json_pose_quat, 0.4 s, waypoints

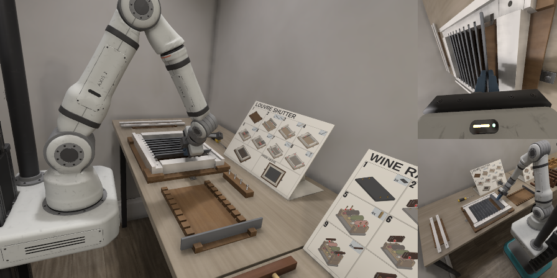R 447 151 74, 1 71 -71, 3 -71 -71, 5. Base. Camera 126 -706 445, 41 85 -32, 91 -41 9
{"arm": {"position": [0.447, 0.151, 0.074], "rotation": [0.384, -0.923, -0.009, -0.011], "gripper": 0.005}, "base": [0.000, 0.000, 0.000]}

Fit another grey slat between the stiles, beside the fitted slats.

{"arm": {"position": [0.446, 0.154, 0.071], "rotation": [0.385, -0.923, -0.015, -0.011], "gripper": 0.000}}
